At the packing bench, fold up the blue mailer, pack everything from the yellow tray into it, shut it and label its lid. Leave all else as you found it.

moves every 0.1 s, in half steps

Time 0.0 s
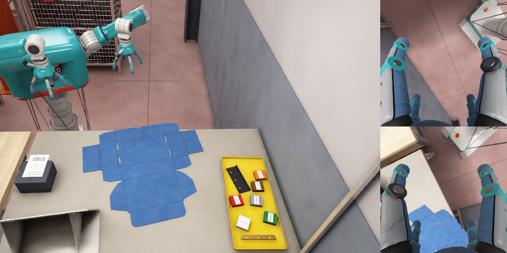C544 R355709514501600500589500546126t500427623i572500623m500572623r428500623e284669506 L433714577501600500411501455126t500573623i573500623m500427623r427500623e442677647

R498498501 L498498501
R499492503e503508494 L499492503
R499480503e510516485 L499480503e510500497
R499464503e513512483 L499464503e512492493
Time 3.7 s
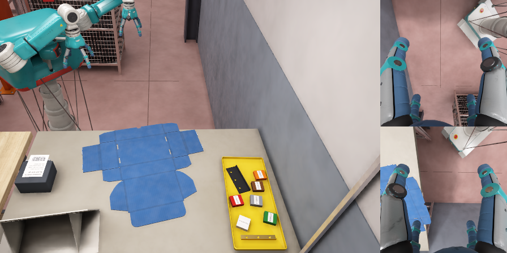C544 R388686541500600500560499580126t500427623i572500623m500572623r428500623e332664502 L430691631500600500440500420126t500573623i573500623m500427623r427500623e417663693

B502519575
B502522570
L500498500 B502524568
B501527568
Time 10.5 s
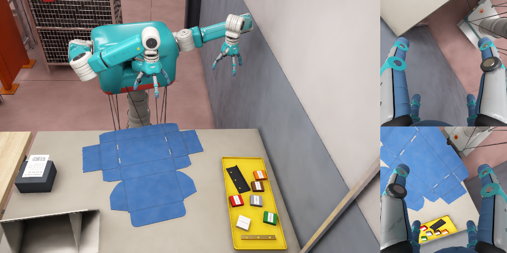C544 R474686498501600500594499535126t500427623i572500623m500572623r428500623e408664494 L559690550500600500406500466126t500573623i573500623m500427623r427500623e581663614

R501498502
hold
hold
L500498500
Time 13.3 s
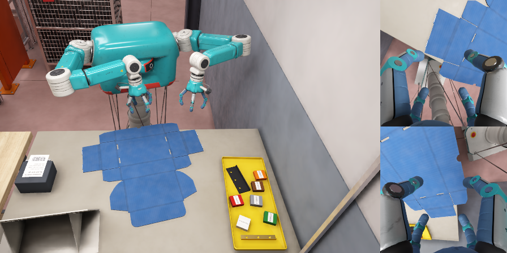C544 R458725507516598487573497569082t500452623i547500623m500547623r453500623e384679485 L517722510491596475493474404082t500549623i547500623m500453623r453500623e576673573

R485532509495490496500t500506500i495500500m500495500r505500500 L461526465496470505500t500488499i479500497m500520497r520500497
R485532509496490498500t500503500i496500500m500495500r504500500 L461526465493470504500t500498500i496500500m500504500r504500500
R487532510496490498500t500504500i495500500m500495500r505500500 L462526467494470506500t500496500i499500501m500501501r501500501
R486534511497490495500t500505500i496500500m500496500r504500500 L462526467494470506500t500498500i500500501m500500501r500500501
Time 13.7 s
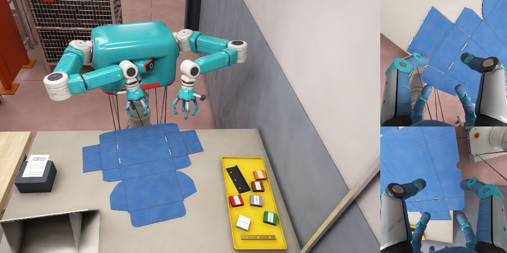C544 R456733509520597486567497574073t500456623i542500623m500542623r458500623e380683484 L508729502494595470516471406068t500543623i539500623m500461623r461500623e570676563

R486534511497490495500t500505500i495500500m500495500r505500500 L461526465494470506500t500491499i488500498m500512498r512500498e468512458
R485532509496490498500t500505500i495500500m500495500r505500500 L461526465494470506500t500495500i498500500m500502500r502500500e463510457
R485532509496490498500t500505500i495500500m500495500r505500500 L462526464494470506500t500496499i495500499m500505499r505500499
R486532511495490496500t500505500i496500500m500496500r504500500 L461526465494470506500t500488497i485500496m500516496r516500496
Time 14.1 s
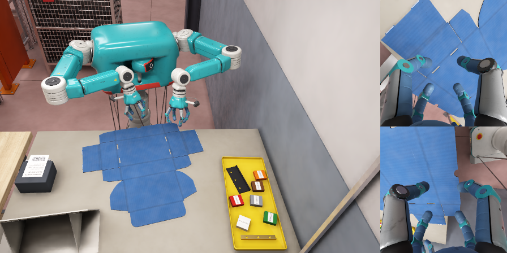C544 R452741510524596485561497579061t500462623i537500623m500537623r463500623e376689484 L500735493497594465538469413054t500536623i532500622m500468622r468500622e562679554

R486534511495490496500t500505500i495500500m500495500r505500500 L461526465494470506500t500496501i499500501m500502501r502500501
R486532511495490496500t500505500i495500500r505500500 L461526465493470504500t500497501
R486532511496490498500t500506499i491500498m500492498r509500498 L461526465493470504500t500499501i498500501m500501501r501500501
R485532509496490498500t500515495i478500492m500478492r522500492 L461526465494470506500i501500501m500499501r499500501
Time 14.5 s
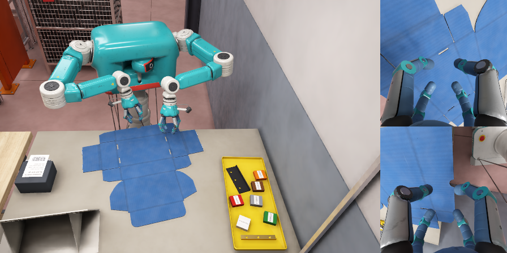C544 R449748512528595484555499584047t500469623i529500622m500530622r471500622e373694484 L491742485502592461558468426044t500530623i527500623m500473623r473500623e553684545

R485532509495490496500t500505500i496500500m500496500r504500500 L461526465494470506500t500495499i492500498m500508498r508500498
R485532509495490496500t500499501 L461526465494470506500t500498500i499500500m500501500r501500500
R487530510496490498500t500504500i495500500m500495500r505500500 L461526465494470506500t500496499i492500498m500508498r508500498
R492518507t500499501i503500502m500503502r497500502 L461526465494470506500t500487495i481500492m500519492r519500492
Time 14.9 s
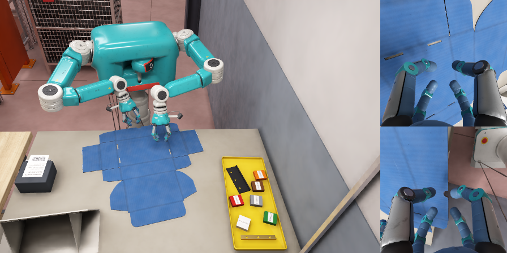C544 R447755514531593483548500587033t500476622i522500621m500522621r478500621e369699485 L483748477507591459575469442034t500526622i522500622m500478622r478500622e541690538

R498504504499498498500t500504499i494500498m500494498r506500498 L461526465494472506500t500497501i498500501m500502501r502500501
Rt500497502i506500502m500505502r494500502 L464522470494474506500t500500502
R498496501t500498501 L471518478496478505500t500503502i504500503m500496503r496500503
L484510489497488502500t500494497i491500496m500509496r509500496
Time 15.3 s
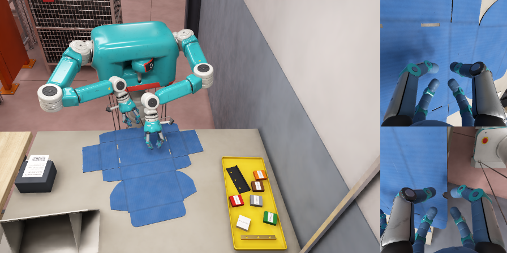C544 R447756514532593483548500588038t500474623i525500623m500525623r475500623e368700485 L476753471511590458586470458028t500522622i519500622m500481622r481500622e530694534

L496500498t500499501i502500501m500498501r498500501
Ri501500500r499500500
hold
L498496501t500501500
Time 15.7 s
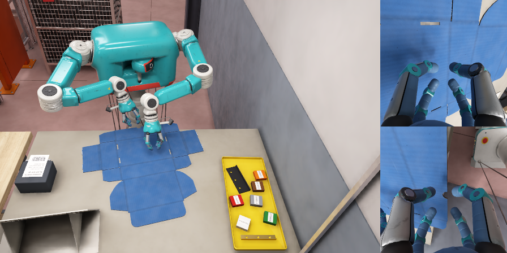C544 R447756514532593483548500588039t500474623i527500623m500526623r473500623e368700485 L476753470511590458586470458028t500522624i521500623m500480623r480500623e529695534

hold
Lm500499500r499500500
R499496503
hold
